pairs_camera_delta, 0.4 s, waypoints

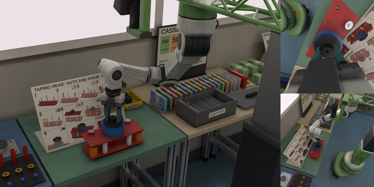R -121 110 1482, -4 89 46, -96 -15 22, 42. Base. Camera 931, 4 -89 -46

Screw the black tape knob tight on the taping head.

rotation rx=+1.1 ry=-27.4 rz=-14.0 | base forward=+0 left=+0 turn_left=+0.0
